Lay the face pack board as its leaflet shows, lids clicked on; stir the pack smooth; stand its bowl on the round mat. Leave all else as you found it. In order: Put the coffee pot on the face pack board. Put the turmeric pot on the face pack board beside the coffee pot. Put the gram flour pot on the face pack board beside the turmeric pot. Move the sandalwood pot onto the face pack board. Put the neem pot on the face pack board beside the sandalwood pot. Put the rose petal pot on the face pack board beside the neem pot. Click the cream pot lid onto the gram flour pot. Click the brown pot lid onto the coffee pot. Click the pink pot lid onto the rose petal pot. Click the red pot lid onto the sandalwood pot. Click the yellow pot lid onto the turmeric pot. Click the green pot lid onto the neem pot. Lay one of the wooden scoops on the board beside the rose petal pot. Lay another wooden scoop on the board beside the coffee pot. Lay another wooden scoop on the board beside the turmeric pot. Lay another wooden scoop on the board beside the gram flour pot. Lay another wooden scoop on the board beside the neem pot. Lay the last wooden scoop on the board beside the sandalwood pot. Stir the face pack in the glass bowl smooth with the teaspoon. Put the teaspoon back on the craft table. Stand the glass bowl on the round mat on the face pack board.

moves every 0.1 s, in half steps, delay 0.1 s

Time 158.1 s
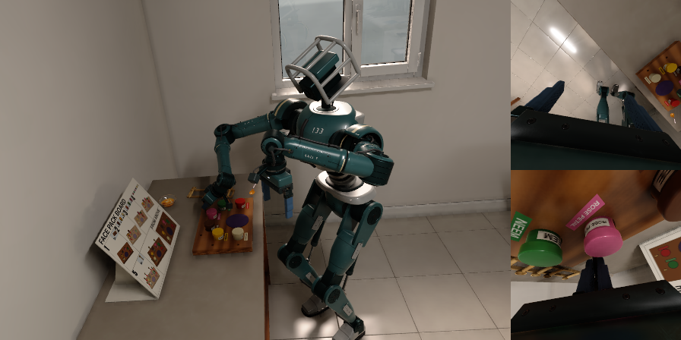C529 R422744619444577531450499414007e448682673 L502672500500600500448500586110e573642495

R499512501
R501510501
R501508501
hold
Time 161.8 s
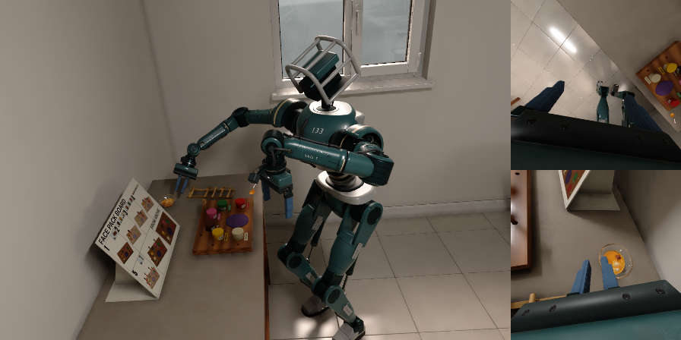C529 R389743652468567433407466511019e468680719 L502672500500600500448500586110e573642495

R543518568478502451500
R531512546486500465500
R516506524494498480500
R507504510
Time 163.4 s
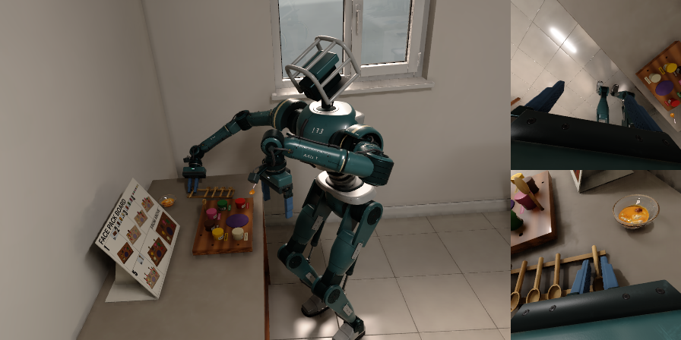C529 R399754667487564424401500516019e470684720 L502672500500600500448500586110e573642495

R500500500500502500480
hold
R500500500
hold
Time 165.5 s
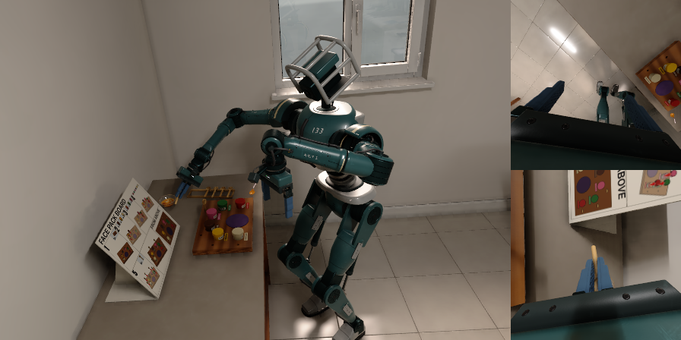C529 R392734624440570461431430480007e461677711 L502672500500600500448501586110e573642495

R527486402561492520500
R530490407564490514500
R538494409565490507500
R552502414564490500500
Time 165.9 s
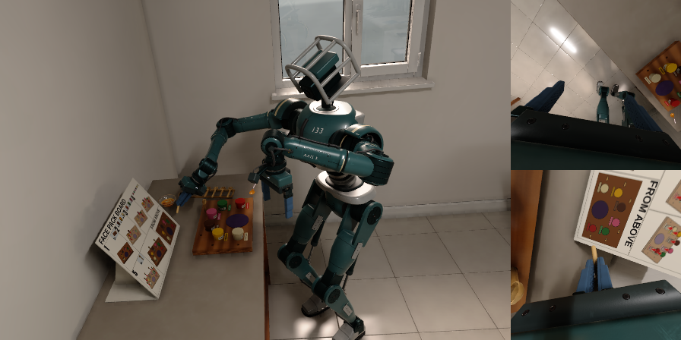C529 R398731604432573488443438446007e450679686 L502672500500600500448501586110e573642495

R565512418562490493500
R575520422559488487500
R575524425556488482500
R569528433550488479500
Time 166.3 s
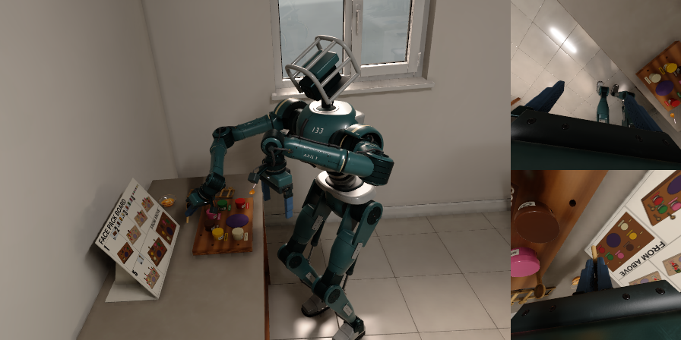C529 R411734587437576516446471421007e448678655 L502672500500600500448501586110e573642495

R558532445539490479500
R540530464525494485500
R522526483510496493500
R507516496503498497500
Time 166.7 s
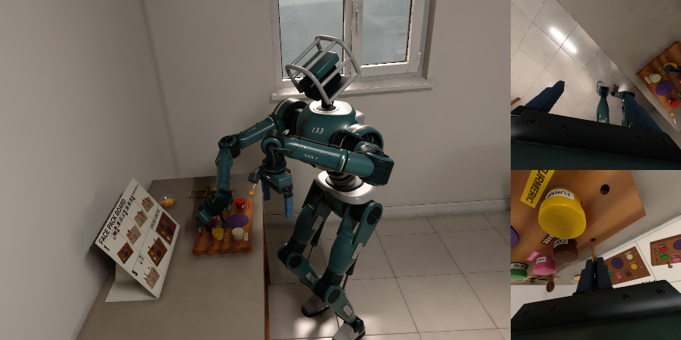C529 R422739577445577532449499414007e456680632 L502672500500600500448500586110e573642495

hold
hold
hold
R499502499
R497502497
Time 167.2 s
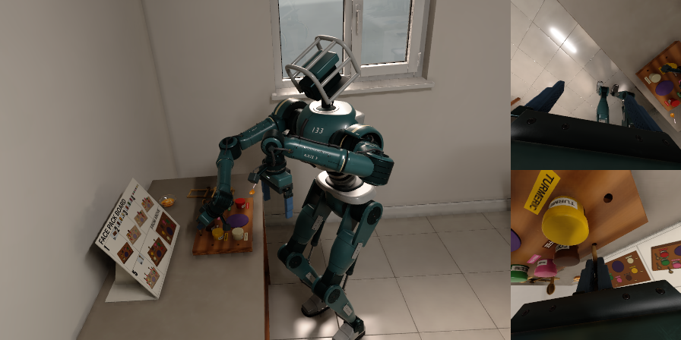C529 R422741577445577532450500414007e457681631 L502672500500600500448500586110e573642495

R497506497
R499508499
R500510500
R500510500
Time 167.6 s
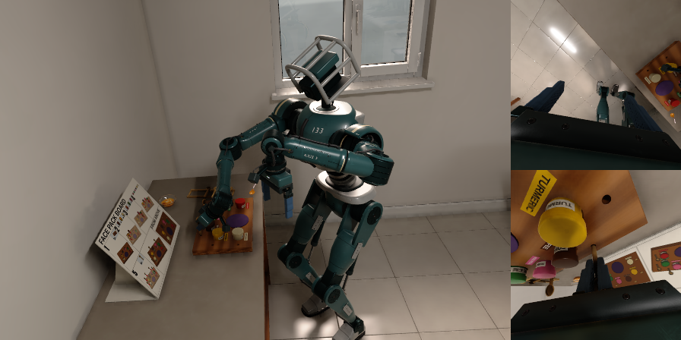C529 R422742577445577532450499414007e457681631 L502672500500600500448500586110e573642495

R500512500
R501512499
R501512499
R501512499
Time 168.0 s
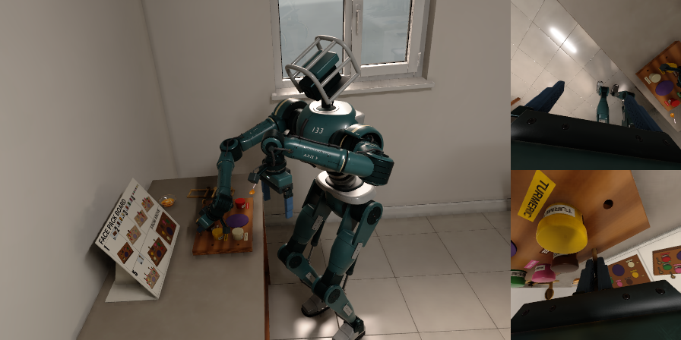C529 R422744577445577532449499414007e458683630 L502672500500600500448500586110e573642495

R500512500
R500512500
R500508500
R500504500500500500514
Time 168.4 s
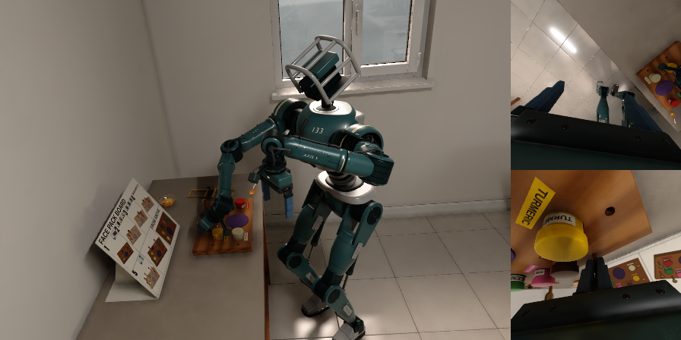C529 R422747576445577532450499414007e459684630 L502672500500600500448500586110e573642495

R500502500500500500512
hold
hold
hold
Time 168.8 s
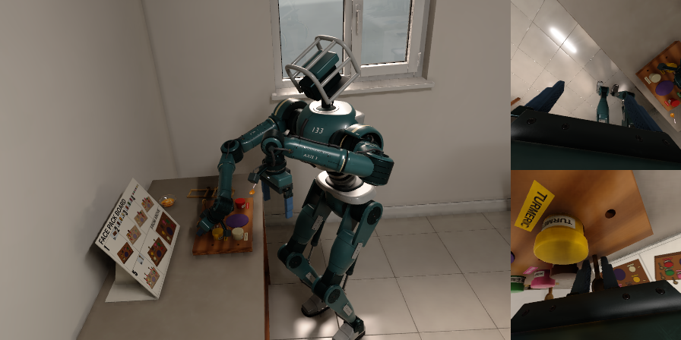C529 R422747576445577532450499414019e459684630 L502672500500600500448500586110e573642495

hold
hold
R510488496
R520474488
R538452478
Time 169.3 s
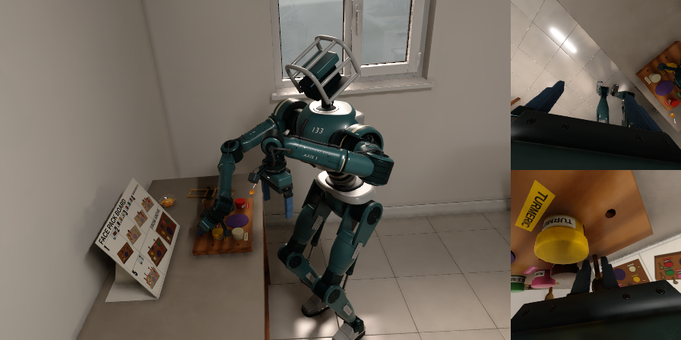C529 R423746576445577532449499414019e459684630 L502672500500600500448500586110e573642495

R549434472499500501500
R545428474494502503500
R522434485492504506500
R482452510480506512500
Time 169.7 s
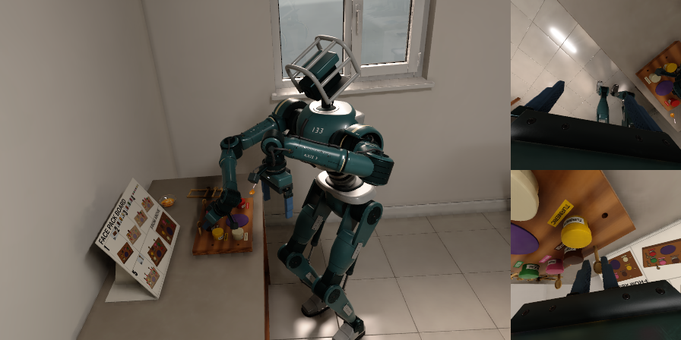C529 R431734571444577530449497414019e459678627 L503672500500600500448500586110e573642495

R443472534468508516500
R414488553458510518500
R404496560454510517500
R401496560451510514500
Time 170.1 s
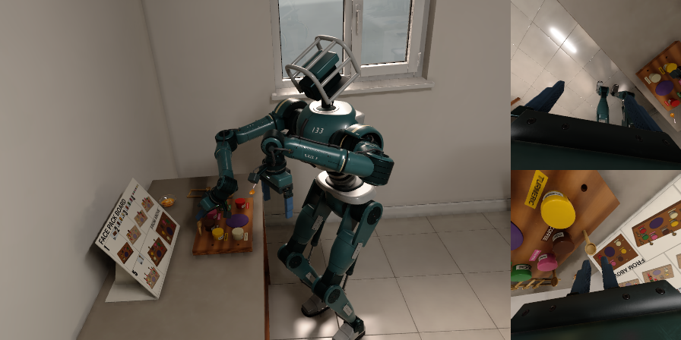C529 R422727577438576518446475420019e452675640 L502672500500600500448500586110e573642495

R402496562449510510500
R411496561449508507500
R421500568449508501500
R441508579448508497500
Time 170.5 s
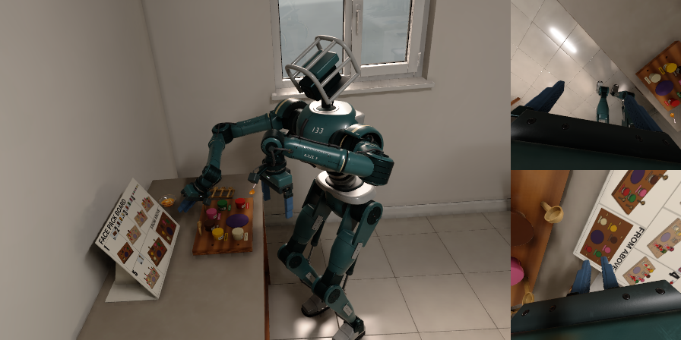C529 R402727589432573495444444438019e447676665 L502672500500600500448500586110e573642495

R458514590447508491500
R471516597447506486500
R477514600449506481500
R484518601450506477500
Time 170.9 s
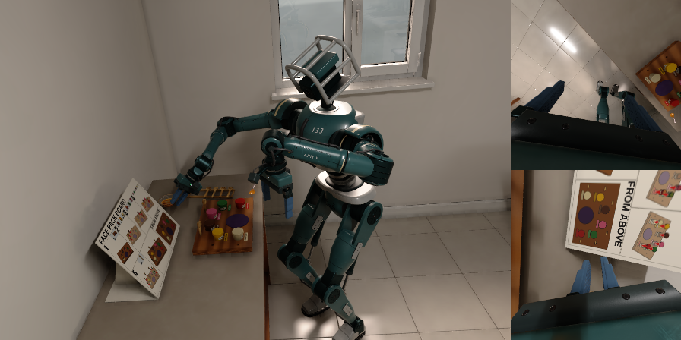C529 R392729607436571472438430466019e452679692 L502672500500600500448500586110e573642495

R488522599453506474500
R501524595457506470500
R518524589460504467500
R536526581464504465500e551492562
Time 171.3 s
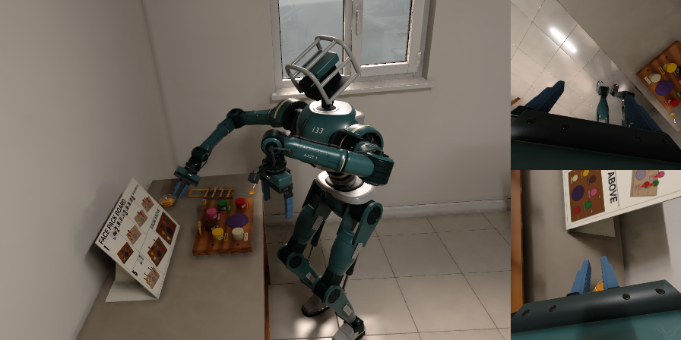C529 R390733627447569451424436492019e462677713 L502672500500600500448500586110e573642495

R548526574468504467500e548494554
R558528569471504464500e546492547
R561528572472504460500e546488541
R563528576475502457500e536484532
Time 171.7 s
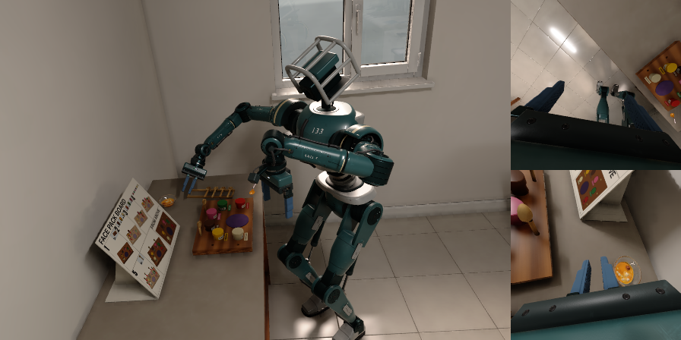C529 R399739644461567436411456508019e472675725 L502672500500600500448500586110e573643495

R563528576478502454500e530482523
R558526569481500454500
R546522553486500462500
R530514535492500476500
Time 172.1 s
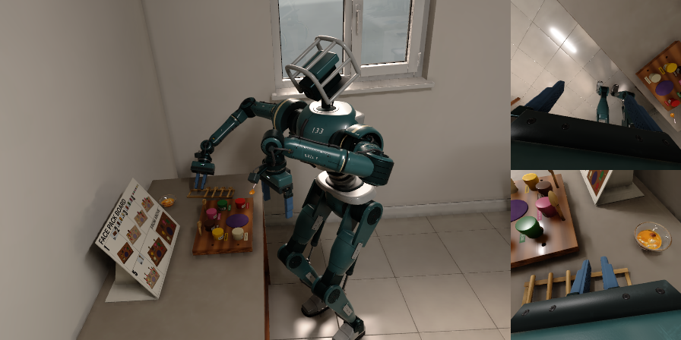C529 R412744659481565426402488515019e479671730 L502672500500600500448500586110e573642495

R515508517497500489500
R506504506
hold
hold
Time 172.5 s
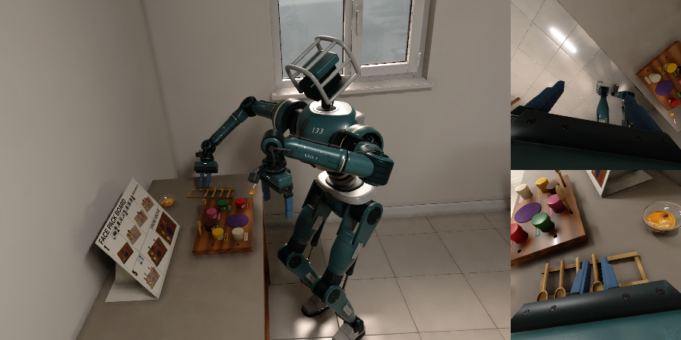C529 R416746664488564424401499515019e479670731 L502672500500600500448500586110e573642495

R503508500
R506516500
R508530500500502500500
R509538503
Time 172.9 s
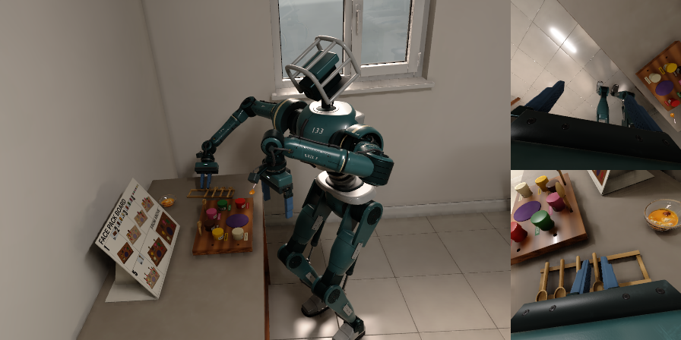C529 R417748664488564424401499515019e479671731 L502672500500600500448500586110e573642495

R507536501
R504524498
R501512499
hold
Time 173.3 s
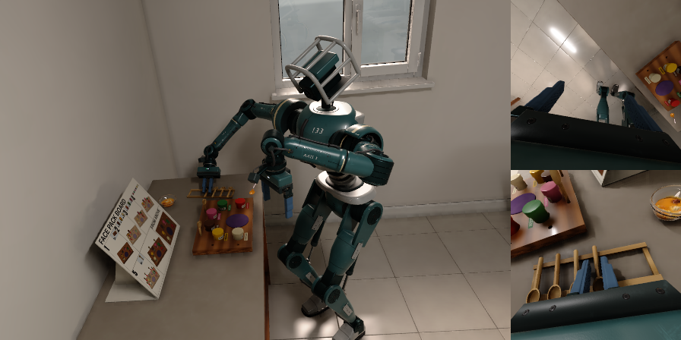C529 R418754664487564424401499516019e479674730 L502672500500600500448500586110e573642495

hold
R500500500500500500480
hold
hold
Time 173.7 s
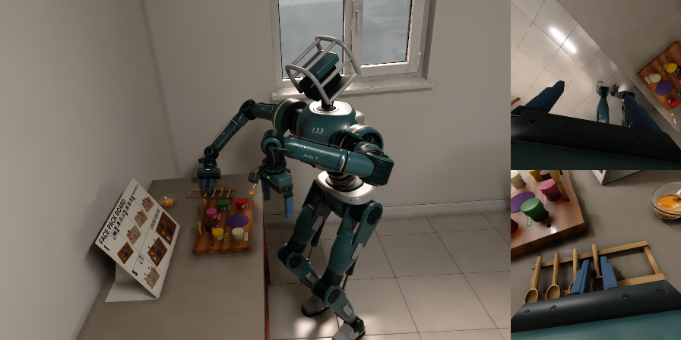C529 R418755664487564424401499516014e479674730 L502672500500600500448500586110e573642495

hold
hold
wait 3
R500488497
R497476489502500504500
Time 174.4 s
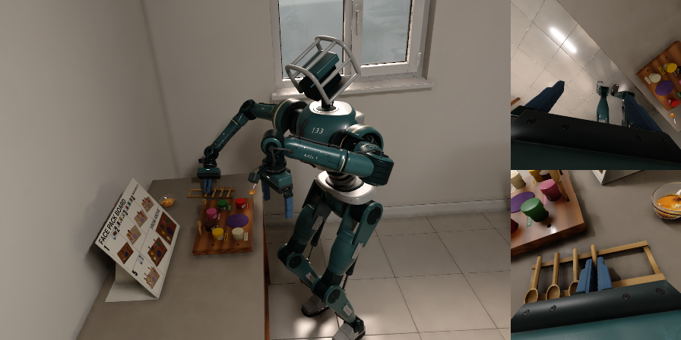C529 R418755664487564424401499516007e479674730 L502672500500600500448500586110e573642495

R491456472505498518500
R485442455509496531500
R482438441515494536500
R480442434516492541500
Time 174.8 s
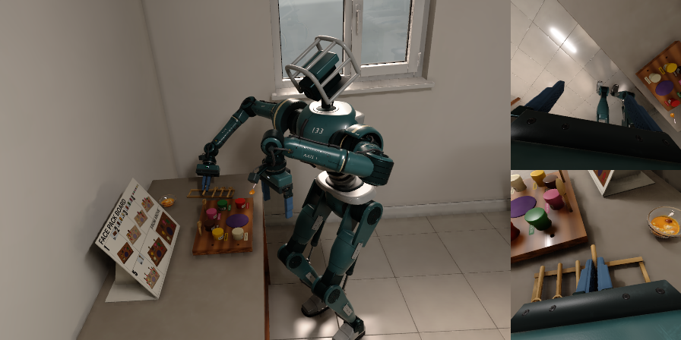C529 R416747659481565426402487514007e480670731 L502672500500600500448500586110e573642495

R479446433516492541500
R480450440518492536500
R479452444521492533500
R480454442523492533500
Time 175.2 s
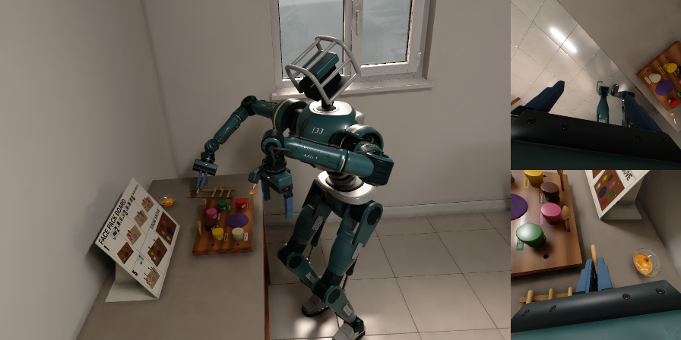C529 R412736645467566433409460505007e479670730 L502672500500600500448500586110e573642495

R480452437526492536500
R483452428531492537500
R490456418536490537500
R498462410542490537500
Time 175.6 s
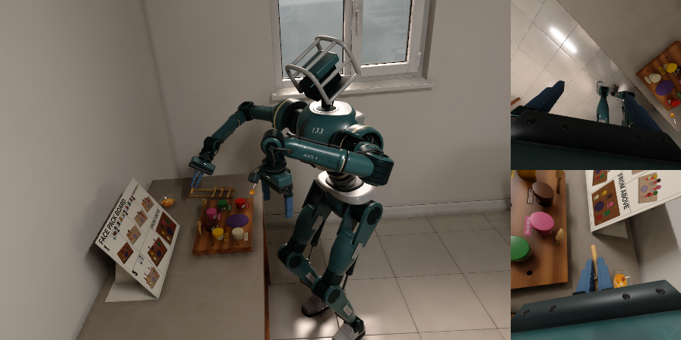C529 R409726632454568443421439490007e473676725 L502672500500600500448501586110e573642495

R506470401545488534500e434558401
R515474392547488531500e429548377
R517480392550486529500
R519480393551486524500
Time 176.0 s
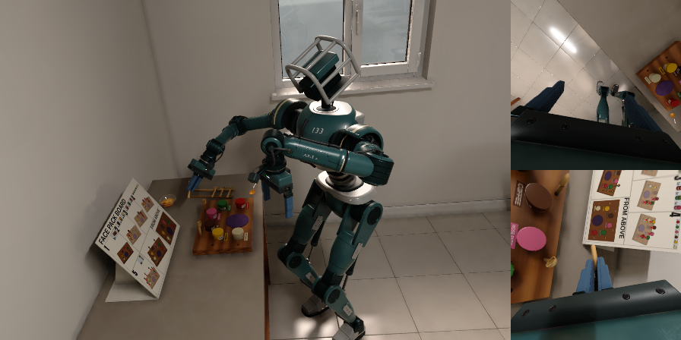C529 R410720612442570460440429463007e460688706 L502672500500600499448501586110e573642495

R522486396553486517500
R529494397553486514500
R540508403554484510500e480472353
R549522411552484506500e490452363
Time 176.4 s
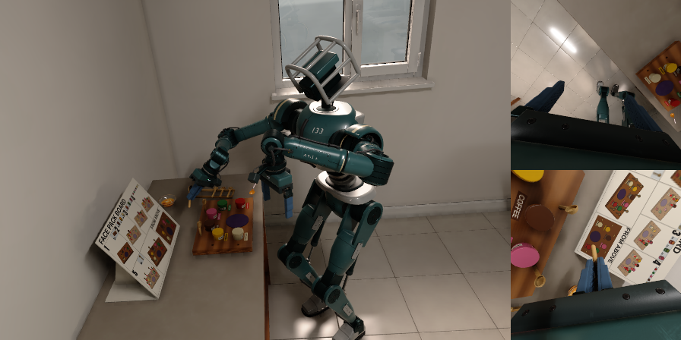C529 R414716590434573480455441433007e451690674 L502672500500600499448501586110e573642495

R555532417552484500500e501438366
R558542419552484497500e517438364
R558544422551484493500e535458365
R556546429545484490500e548486380
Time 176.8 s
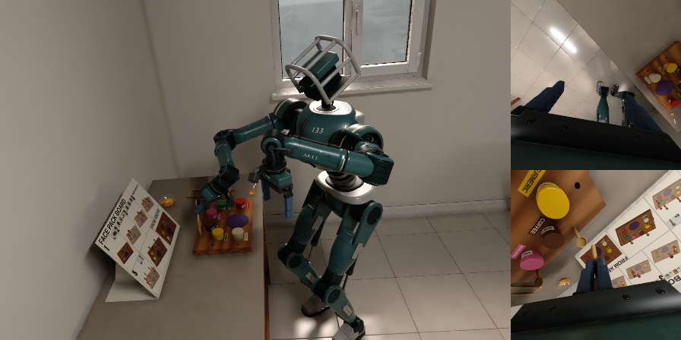C529 R425722572434575501465471411007e451678645 L502672500500600499448501586110e573642495

R548550444535486489500
R534554461522490491500
R518554478510494496500
R507552493504498498500
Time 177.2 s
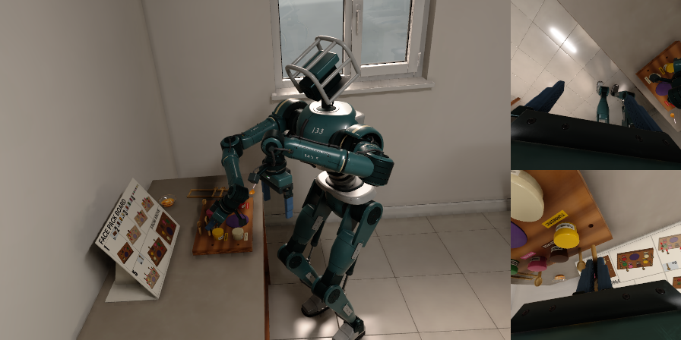C529 R434732561438577516473497404007e460678625 L502672500500600500448500586110e573642495

R501540499
R500526503
R500512500
hold
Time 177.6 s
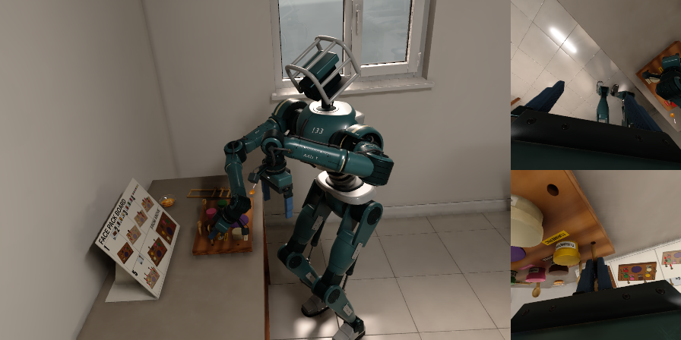C529 R435741560438577517473500404007e463682622 L502672500500600500448500586110e573642495

R500500500
hold
hold
R497500500
R496502499499500499500
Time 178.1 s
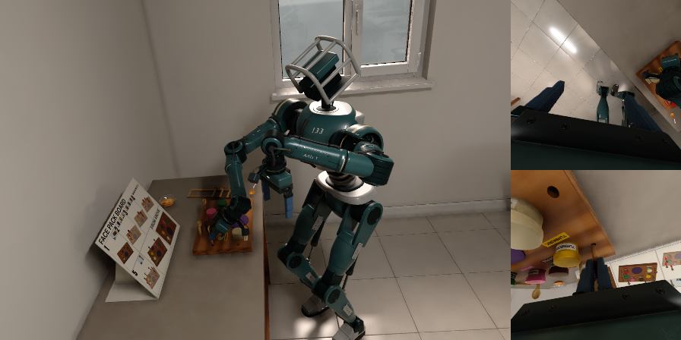C529 R435741560438577516473499404007e463683622 L502672500500600500448500586110e573642495

R497506500
R500508500
R500510500
R500510497
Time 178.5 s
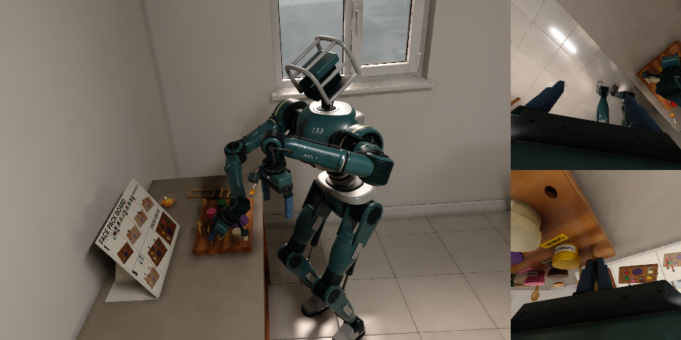C529 R435742560439577516473499404007e463683623 L502672500500600500448500586110e573642495

R499512499
R500510500
R499510501
R499510501
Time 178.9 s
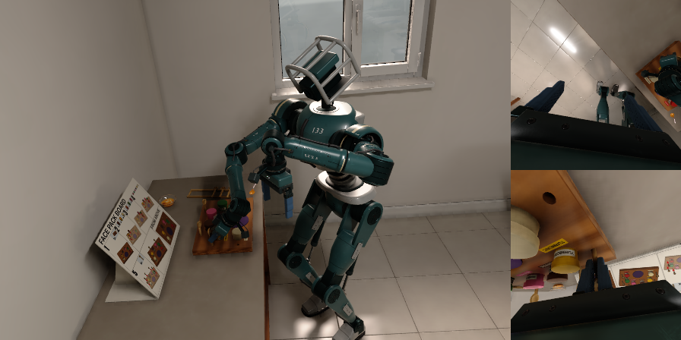C529 R435745560439577516474499404007e464684622 L502672500500600500448500586110e573642495

R500510500
R500512500
hold
R500504500500500500514
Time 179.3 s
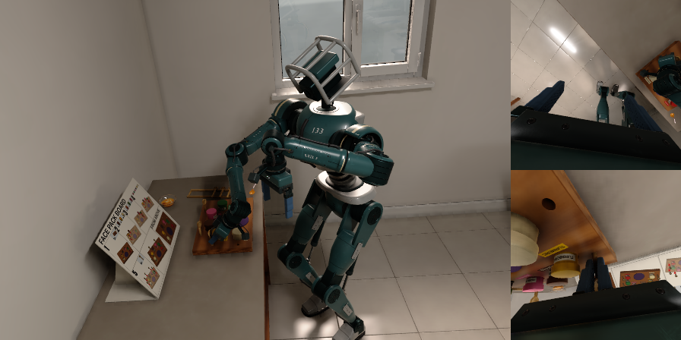C529 R435747560439577516473499404007e464685622 L502672500500600500448500586110e573642495

R500500500500500500512
hold
hold
hold
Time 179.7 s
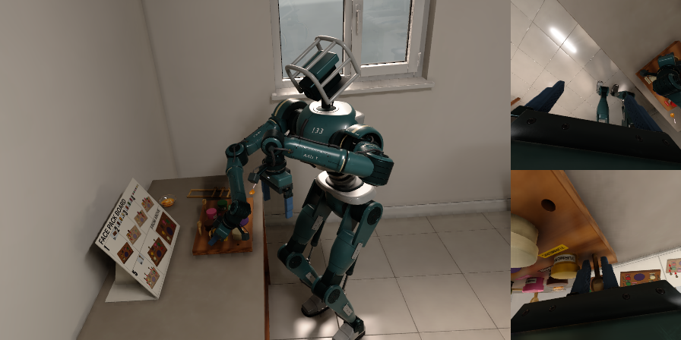C529 R435747560439577516473499404019e464685622 L502672500500600500448500586110e573642495

hold
hold
R510488498
R520474497
R535452492499500501500
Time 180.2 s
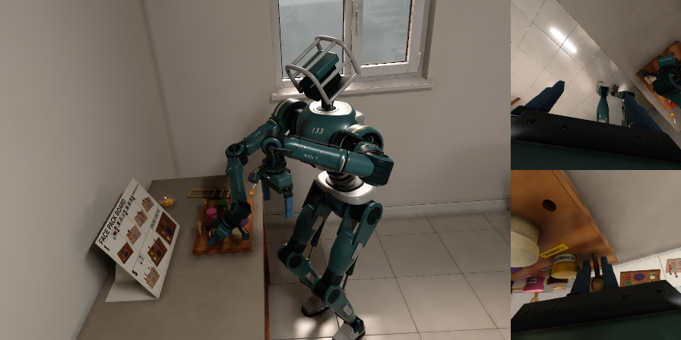C529 R435746560439577516473499404019e464685622 L502672500500600500448500586110e573642495

R542438491496502502500
R530432504487504505500
R503440528478508506500e461462543
R469454556465514508500e444466582
